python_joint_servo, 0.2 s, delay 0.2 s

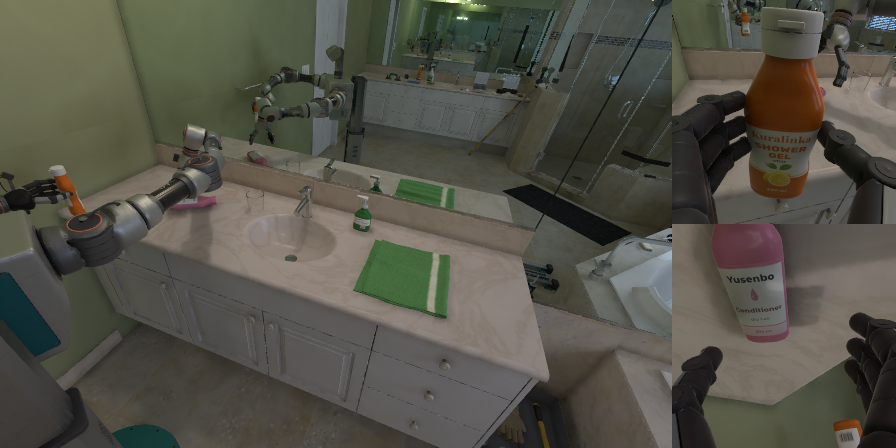R joints 98 71 -102 47 -65 88 4, 575 -634 131, 16 31 -94, -88 47 1, 110, tips 0 -65 145, 23 63 146, 0 63 147, -23 63 146. L joints 98 5 -108 74 -136 -14 -33, 615 -243 209, 21 -97 -11, -98 -21 0, 57, tips 0 36 144, 23 -39 146, 0 -38 146, -23 -35 146. Torso joints 703. Base. Camera -714 -260 795, 56 -60 -57, -69 -72 7
right.servo_j([1.714, 1.231, -1.774, 0.828, -1.132, 1.531, 0.071])
right.gripper.move(0.110)
right.move_thumb(0.000, -0.065, 0.145)
right.move_index(0.023, 0.063, 0.146)
right.move_middle(0.000, 0.063, 0.147)
right.move_ring(-0.023, 0.063, 0.146)
left.servo_j([1.719, 0.094, -1.886, 1.290, -2.368, -0.251, -0.580])
left.gripper.move(0.057)
left.move_thumb(0.000, 0.036, 0.144)
left.move_index(0.023, -0.039, 0.146)
left.move_middle(0.000, -0.038, 0.146)
left.move_ring(-0.023, -0.035, 0.146)
torso.move(0.703)
base.move(0.000, 0.000, 0.000)

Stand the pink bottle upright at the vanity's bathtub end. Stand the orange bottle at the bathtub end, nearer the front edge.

right.servo_j([1.580, 1.125, -1.770, 0.586, -1.055, 1.490, -0.088])
right.gripper.move(0.111)
right.move_thumb(0.000, -0.065, 0.146)
right.move_ring(-0.023, 0.063, 0.147)
left.servo_j([1.718, 0.097, -1.883, 1.294, -2.368, -0.251, -0.583])
left.gripper.move(0.042)
left.move_thumb(0.000, 0.005, 0.134)
left.move_index(0.023, -0.022, 0.143)
left.move_middle(0.000, -0.019, 0.143)
left.move_ring(-0.023, -0.017, 0.142)
